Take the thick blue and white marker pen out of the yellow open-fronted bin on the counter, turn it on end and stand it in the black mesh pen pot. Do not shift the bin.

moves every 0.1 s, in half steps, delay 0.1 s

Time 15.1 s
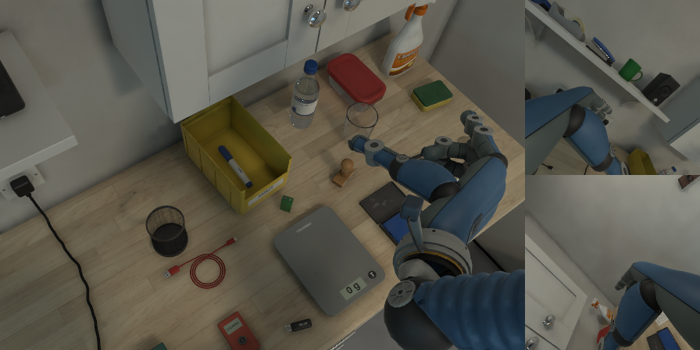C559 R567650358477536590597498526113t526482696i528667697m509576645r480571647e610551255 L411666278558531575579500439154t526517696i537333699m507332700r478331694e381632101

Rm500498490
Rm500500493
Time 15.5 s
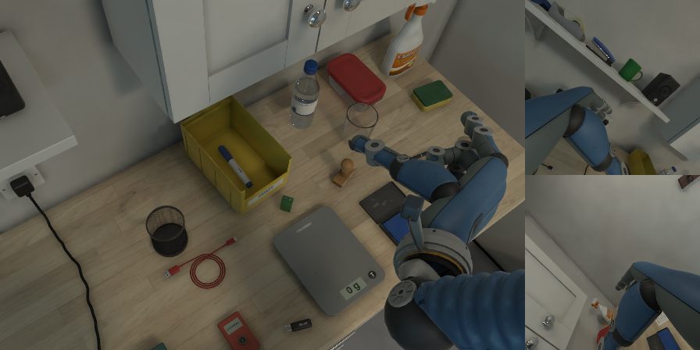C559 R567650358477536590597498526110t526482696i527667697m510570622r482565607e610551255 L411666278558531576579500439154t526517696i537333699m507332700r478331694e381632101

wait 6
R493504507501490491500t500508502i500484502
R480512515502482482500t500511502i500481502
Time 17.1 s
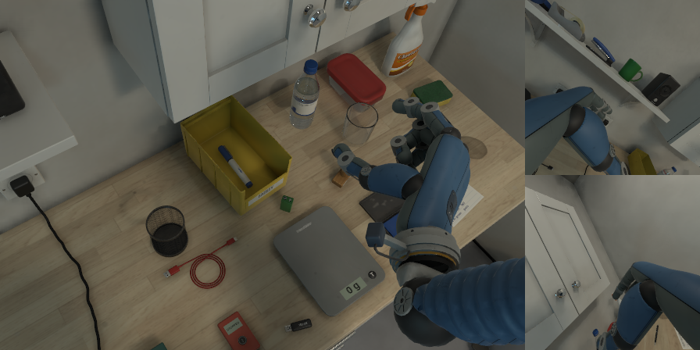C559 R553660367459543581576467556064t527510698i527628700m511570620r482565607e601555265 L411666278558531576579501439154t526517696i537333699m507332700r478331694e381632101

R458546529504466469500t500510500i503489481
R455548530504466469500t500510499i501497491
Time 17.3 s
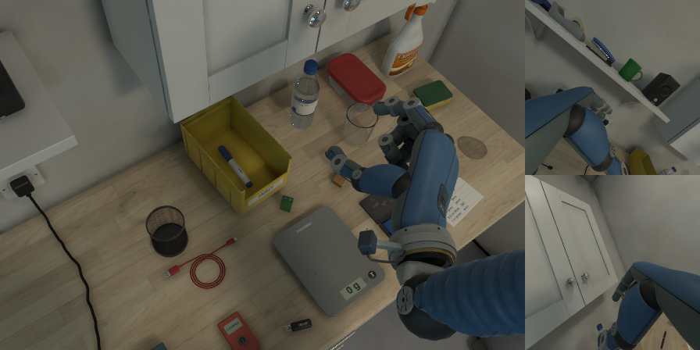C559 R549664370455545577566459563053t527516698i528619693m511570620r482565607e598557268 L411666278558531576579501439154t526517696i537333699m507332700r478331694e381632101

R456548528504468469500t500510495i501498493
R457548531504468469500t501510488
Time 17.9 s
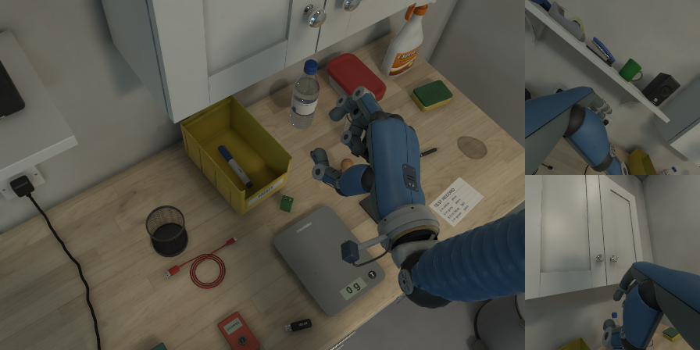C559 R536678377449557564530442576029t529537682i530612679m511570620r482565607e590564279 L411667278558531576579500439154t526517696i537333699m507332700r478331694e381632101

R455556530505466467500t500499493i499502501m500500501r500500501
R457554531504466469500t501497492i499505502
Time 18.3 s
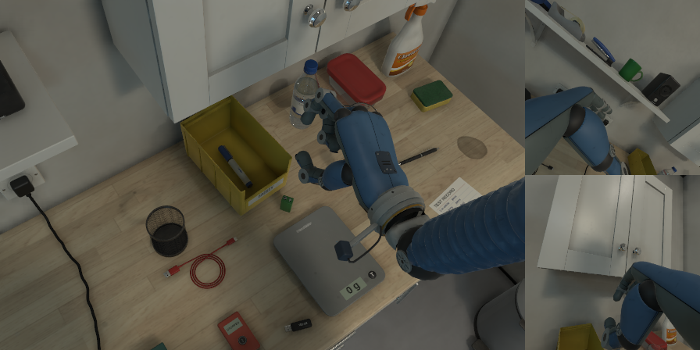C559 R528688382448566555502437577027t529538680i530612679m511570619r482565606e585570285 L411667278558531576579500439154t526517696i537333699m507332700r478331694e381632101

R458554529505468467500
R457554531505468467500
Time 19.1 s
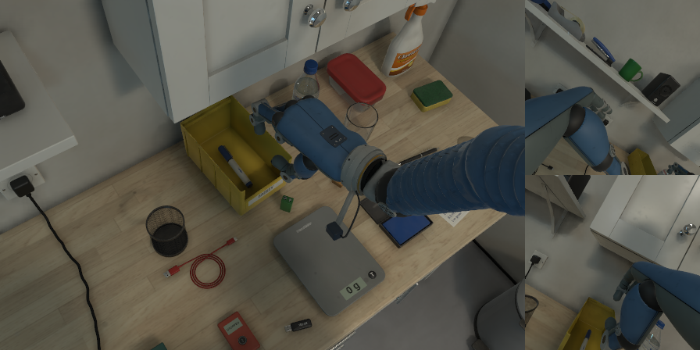C559 R512709392458582539447444563029t529537677i530613679m511570619r482565607e576581295 L411667278558531576579500439154t526517696i537333699m507332700r478331694e381632100

R464546531506468470500
R465542529507468468500e464552528
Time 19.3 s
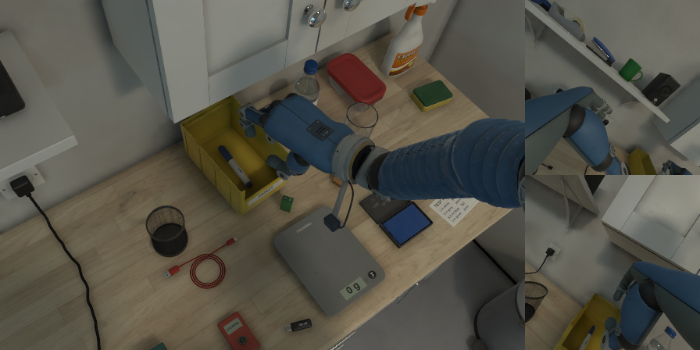C559 R509714394463586535436449557029t529537677i530613679m511570619r482565607e574585298 L411667278558531576579500439154t526517696i537333699m507332700r478331694e381632100

R467538531506468470500e464552528
R471536528506468470500
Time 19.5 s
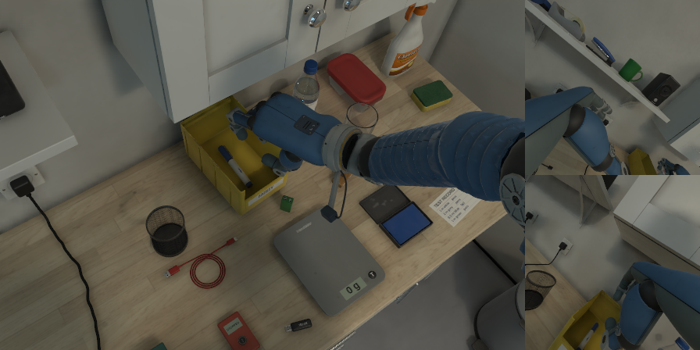C559 R506718397468589533425455549029t529537677i530613679m511570619r482565607e572588300 L411667278558531576579500439154t526517696i537333699m507332700r478331694e381632100

R476528527507472476500
R484522520506478480500
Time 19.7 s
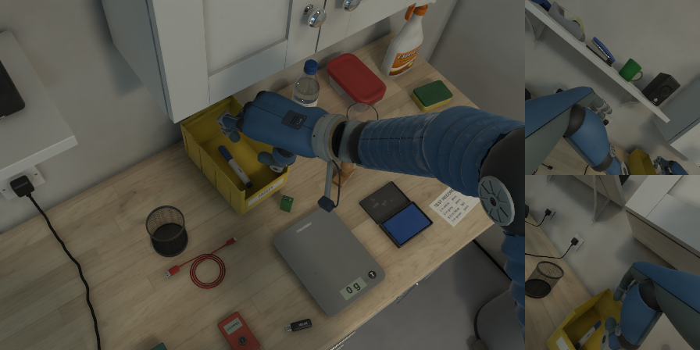C559 R503722399473591530417462541029t529537677i530613679m511570619r482565607e569592302 L411666278558531576579501439154t526517696i537333699m507332700r478331694e381632100

R491512513505488489500
hold
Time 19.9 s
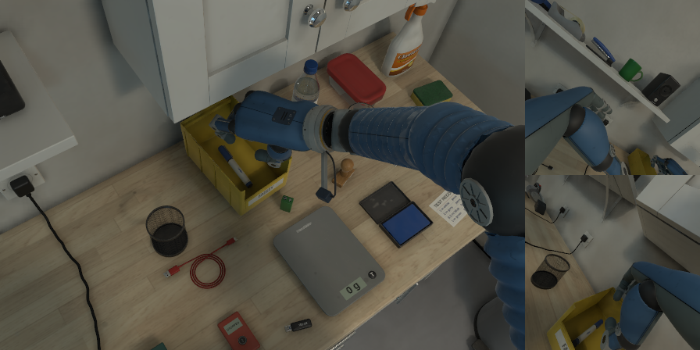C559 R501725402477593530411468533029t529537677i530613679m511570619r482565607e567595303 L411667278558531576579500439154t526517696i537333699m507332700r478331694e381632100

hold
R504496498502500501500
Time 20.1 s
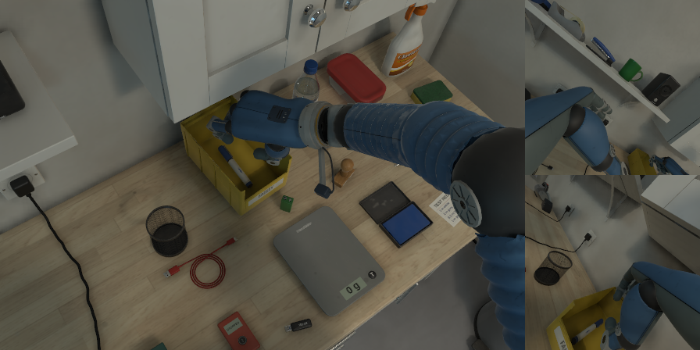C559 R501726402479593530410470531029t529537677i530613679m511570619r482565607e565596303 L411667278558531576579500439154t526517696i537333699m507332700r478331694e381632100

hold
hold
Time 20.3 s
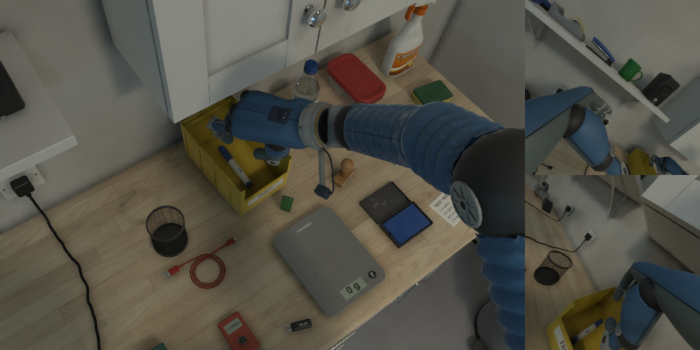C559 R501726402479593530410469531029t529537677i530613679m511570619r482565607e566596303 L411666278558531576579501439154t526517696i537333699m507332700r478331694e381632100

R500520510490500493500
R498542518482500488500
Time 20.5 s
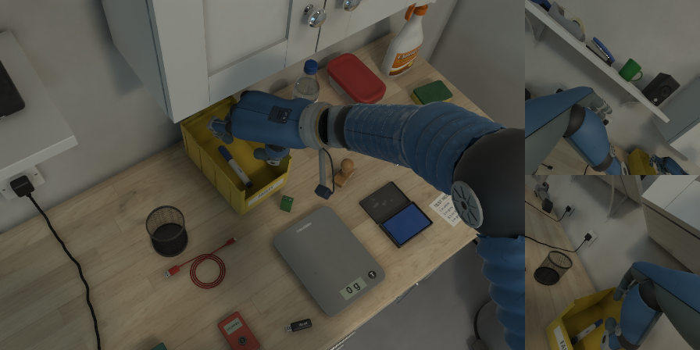C559 R501726402479593530410469531029t529537677i530613679m511570619r482565607e566596303 L411666278558531576579500439154t526517696i537333699m507332700r478331694e381632100

R497566525476500481500
R499574523476502481500
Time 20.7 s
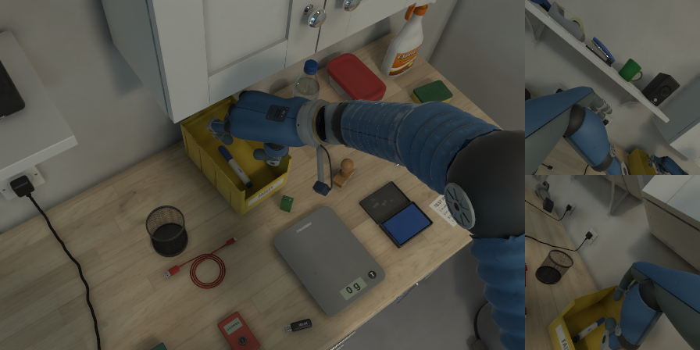C559 R500729403482595526409474532029t529537677i530613679m511570619r482565607e564599305 L411666278558531576579501439154t526517696i537333699m507332700r478331694e381632100

R499578519479502481500
R496576512484502484500
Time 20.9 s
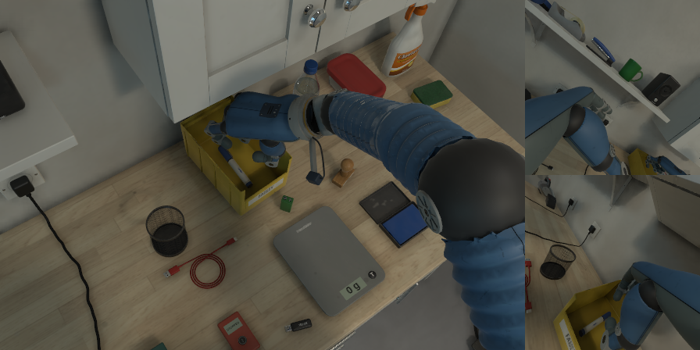C559 R500736405488598518407482533029t529537677i530613679m511570619r482565607e559606307 L411667278558531576579500439154t526517696i537333699m507332700r478331694e381632100

R495576507489502488500
R496572502493502493500
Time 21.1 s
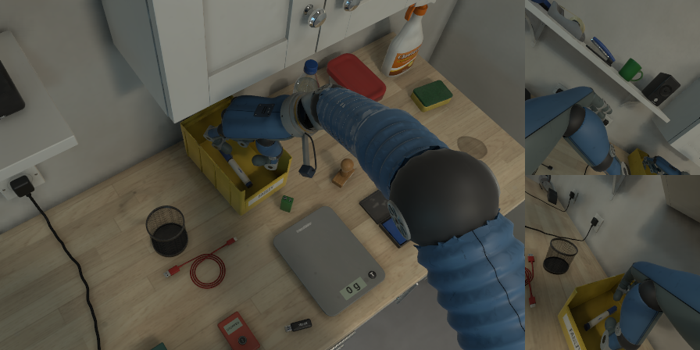C559 R500743406493599511407490535029t529537677i530613679m511570619r482565607e554614308 L411667278558531576579500439154t526517696i537333699m507332700r478331694e381632100

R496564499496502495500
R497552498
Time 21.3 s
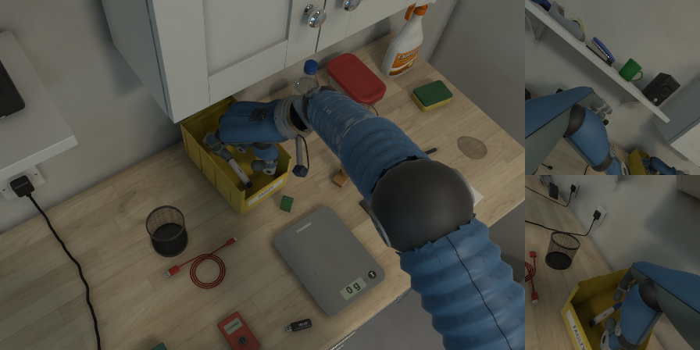C559 R500749406497600507407494535029t529537677i530613679m511570619r482565607e551621309 L411667278558531576579500439154t526517696i537333699m507332700r478331694e381632100

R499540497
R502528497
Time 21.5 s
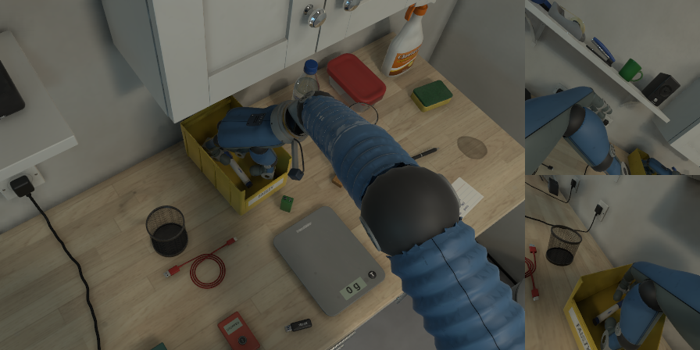C559 R499755406498600506407496535029t529537677i530613679m511570619r482565607e550625310 L411667278558531576579500439154t526517696i537333699m507332700r478331694e381632100

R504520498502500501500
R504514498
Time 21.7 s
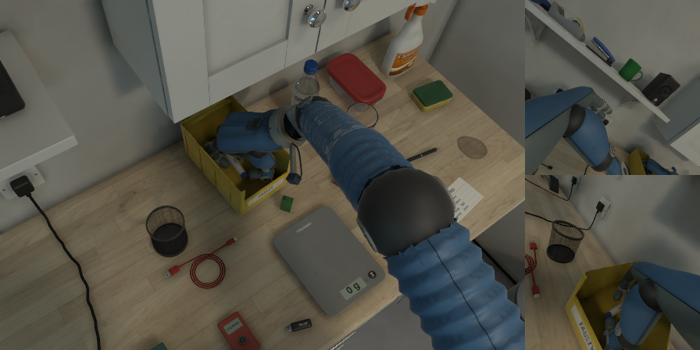C559 R499758406498600506407496536029t529537677i530613679m511570619r482565607e550627311 L411667278558531576579500439154t526517696i537333699m507332700r478331694e381632100

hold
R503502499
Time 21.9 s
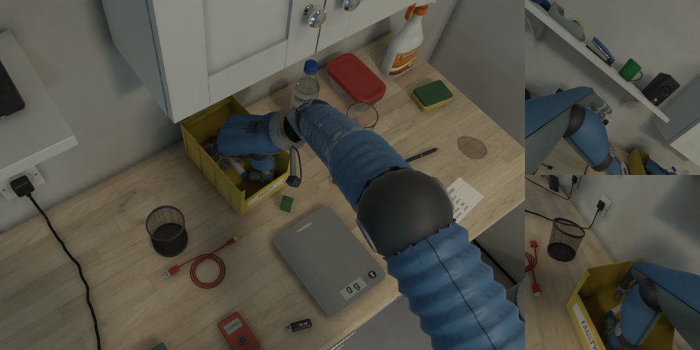C559 R499760406498600506407496536029t529537677i530613679m511570619r482565607e550628311 L411666278558531576579501439154t526517696i537333699m507332700r478331694e381632100

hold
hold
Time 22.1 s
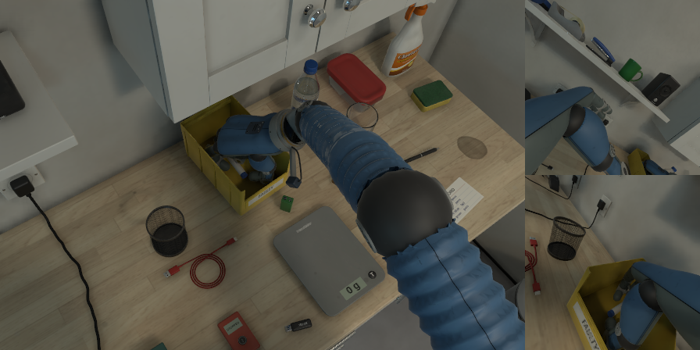C559 R499760406498600507407496535029t529537677i530613679m511570619r482565607e550628311 L411667278558531575579500439154t526517696i537333699m507332700r478331694e381632100

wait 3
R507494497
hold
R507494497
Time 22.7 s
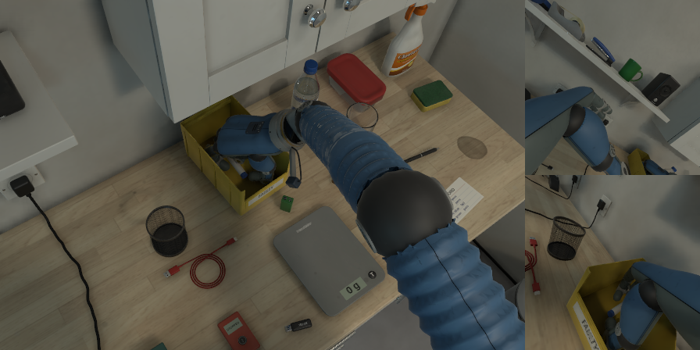C559 R499760406498600507407496535029t529537677i530613679m511570619r482565607e550628311 L411667278558531575579500439154t526517696i537333699m507332700r478331694e381632100

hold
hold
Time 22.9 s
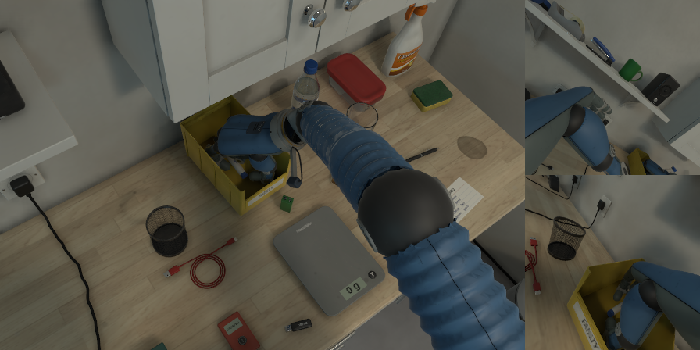C559 R499760406498600507407496535029t529537677i530613679m511570619r482565607e550628311 L411667278558531575579500439154t526517696i537333699m507332700r478331694e381632100

R502492504500496500500
R499488509500492500500
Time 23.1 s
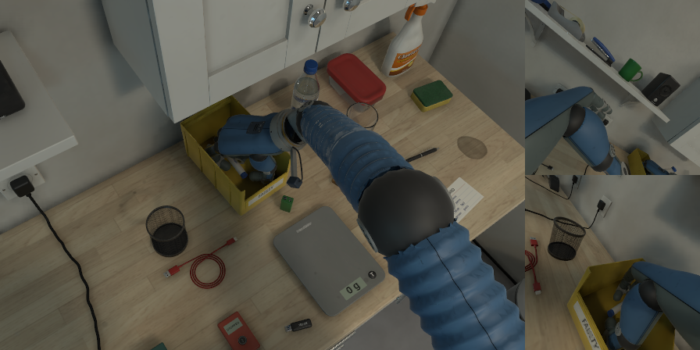C559 R499760406498600507407496535029t529537677i530613679m511570619r482565607e550628311 L411667278558531576579500439154t526517696i537333699m507332700r478331694e381632100

R494488520501486498500
R491492528503482499500
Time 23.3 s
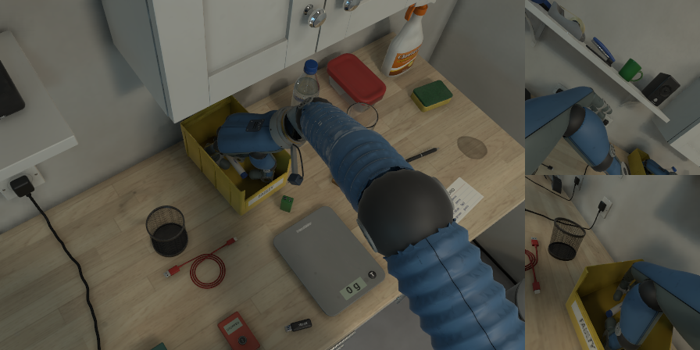C559 R499759407498600507406496533029t529537677i530613679m511570619r482565607e551629312 L411667278558531576579500439154t526517696i537333699m507332700r478331694e381632100

R490498529502482501500
R493502524502484501500
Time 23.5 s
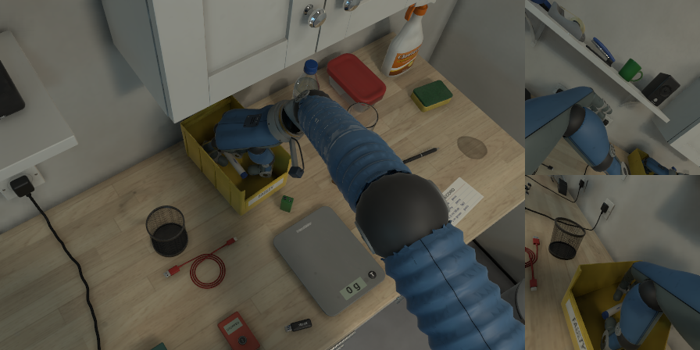C559 R498758410498600507404496527029t529537677i530613679m511570619r482565607e551632313 L411667278558531576579501439154t526517696i537333699m507332700r478331694e381632100

R497506515
R499508504
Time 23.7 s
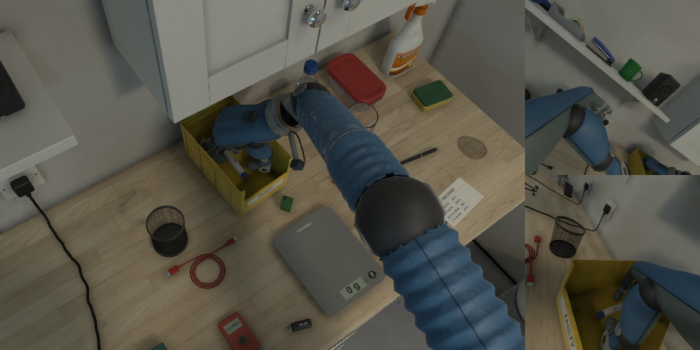C559 R497759412498600506403497522029t529537677i530613679m511570619r482565607e552638315 L411667278558531576579500439154t526517696i537333699m507332700r478331694e381632100

R503504499
hold
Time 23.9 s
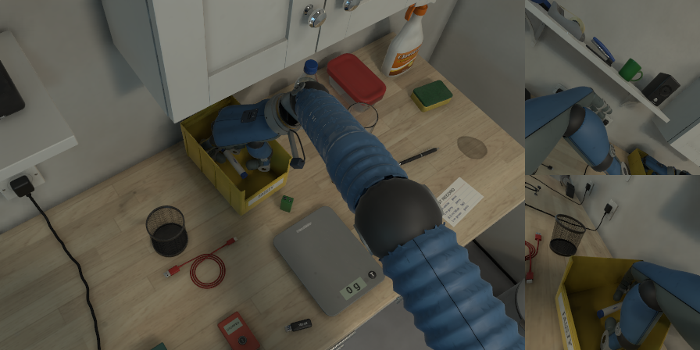C559 R497760413498600507402497521029t529537677i530613679m511570619r482565607e552640315 L411667278558531576579500439154t526517696i537333699m507332700r478331694e381632100

hold
hold
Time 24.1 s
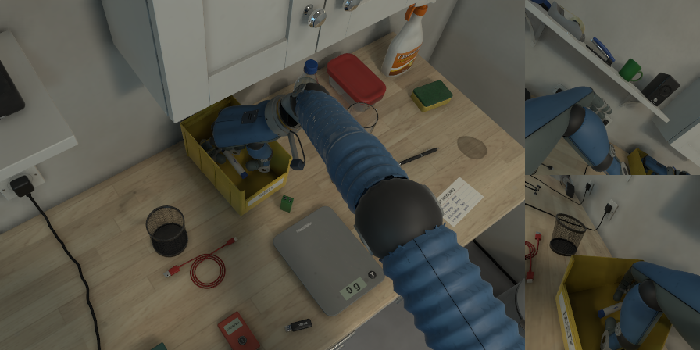C559 R497760413498600507402496522029t529537677i530613679m511570619r482565607e552640315 L411666278558531576579501439154t526517696i537333699m507332700r478331694e381632100

hold
R504496498t500504499i501496499
R502492497t500505499i501495499
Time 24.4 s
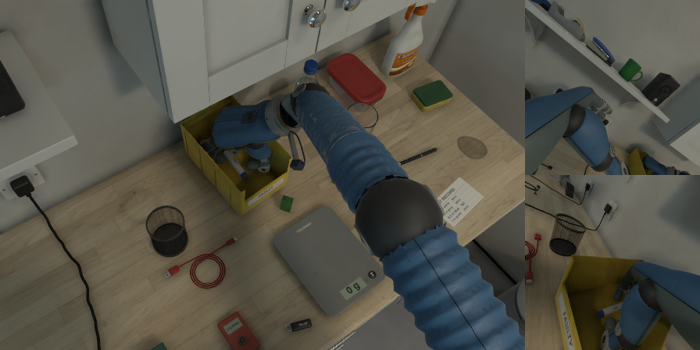C559 R497760413497600507403496522029t529537677i530613679m511570619r482565607e552640315 L411667278558531575579500439154t526517696i537333699m507332700r478331694e381632100

hold
Ri500494500
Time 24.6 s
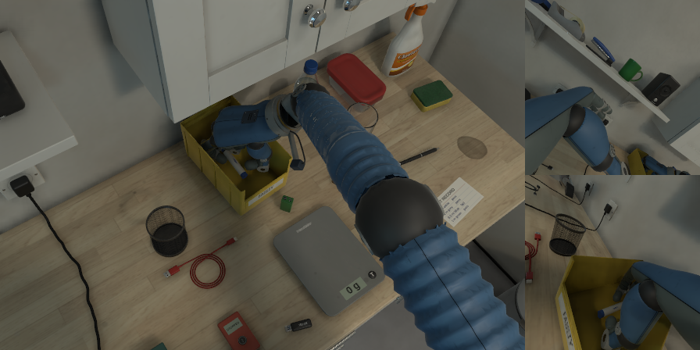C559 R497760413497600507403496522023t529541676i531609679m511570619r482565607e552640315 L411667278558531575579500439154t526517696i537333699m507332700r478331694e381632100

Rt500507500i500495500
Ri501495500
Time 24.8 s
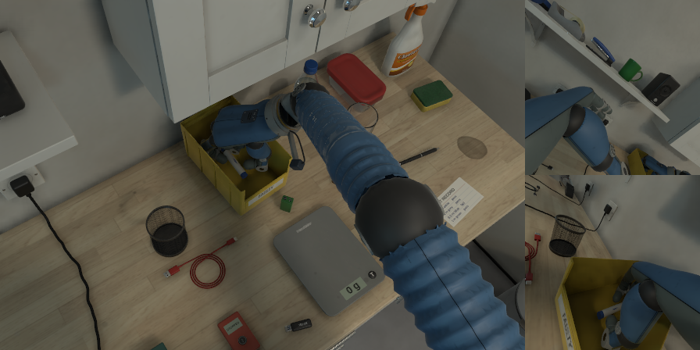C559 R496759413497600507403496522021t529542676i531606679m511570619r482565607e552639315 L411667278558531575579500439154t526517696i537333699m507332700r478331694e381632100

R502498497t500505500i501494500
hold
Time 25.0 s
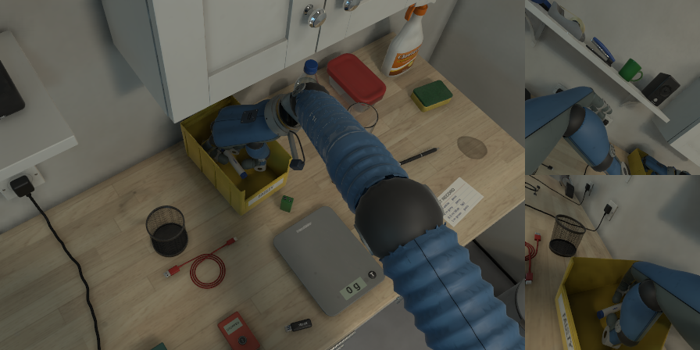C559 R496759413497600507403496522014t529547676i531603679m511570619r482565607e552639315 L411667278558531576579500439154t526517696i537333699m507332700r478331694e381632100

R501496496t500501500i500495500
R499496494t500501500i500494500
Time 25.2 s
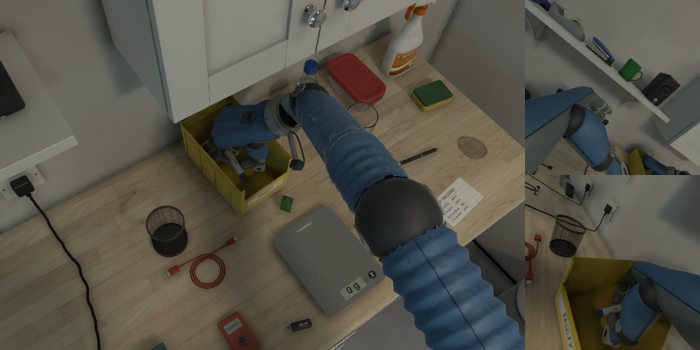C559 R496760412497600507403496522011t529548676i532600679m511570619r482565607e552639315 L411667278558531575579500439154t526517696i537333699m507332700r478331694e381632100

R499496494t500502500
R499496494t500504500i501494500
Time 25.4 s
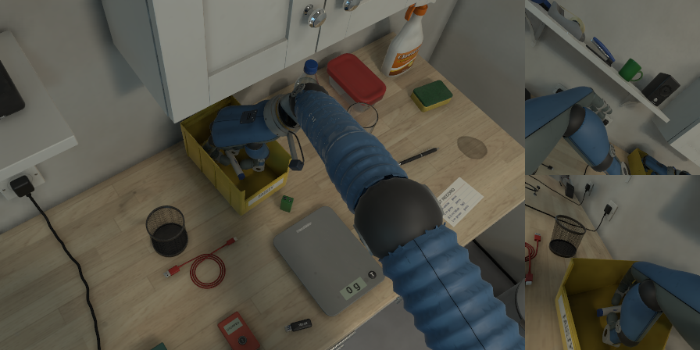C559 R496759412497600507403496522009t530549676i532597679m511570619r482565607e552639315 L411667278558531575579500439154t526517696i537333699m507332700r478331694e381632100

R501496496t500504500i501494500
R501496496t500504500i501494500
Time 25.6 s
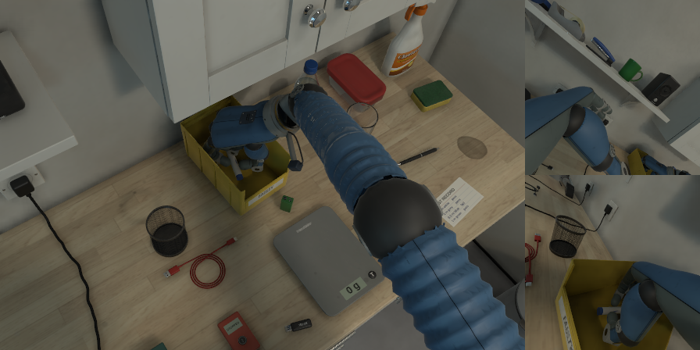C559 R495759412497600507403496522005t529551676i532594679m511570619r482565607e552639315 L411667278558531576579500439154t526517696i537333699m507332700r478331694e381632100

Rt500504500i501494499
Rt500499500i500498499
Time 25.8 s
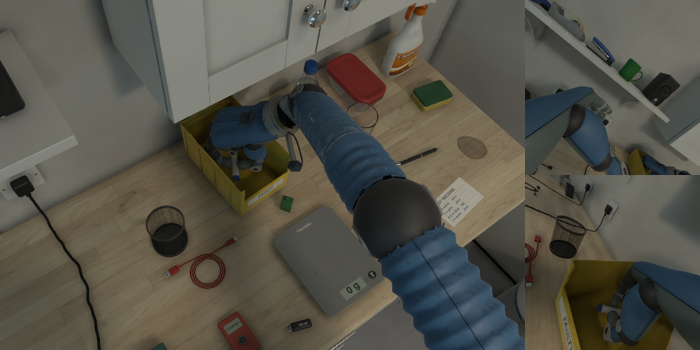C559 R495759412497600507403496522002t529553676i533590679m511570619r482565607e552639315 L411667278558531576579500439154t526517696i537333699m507332700r478331694e381632100

R502496497t500501499i500497498m500500499r500500499
Rt501504498i501495497m500500495r500500495
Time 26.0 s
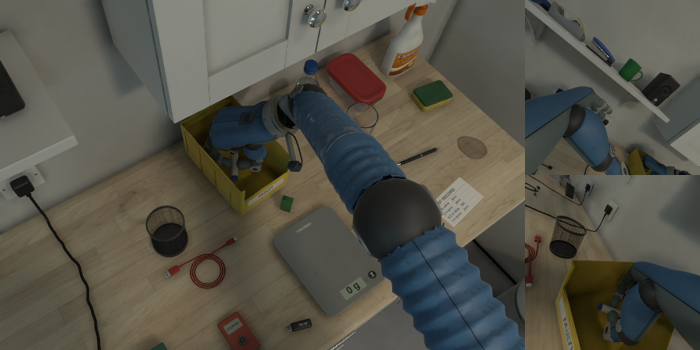C559 R495759412497600507403496522001t529553676i533589679m511570619r482565607e551639315 L411667278558531576579500439154t526517696i537333699m507332700r478331694e381632100

Rt501507497i501494497m500499495
Rm500499495r500500495
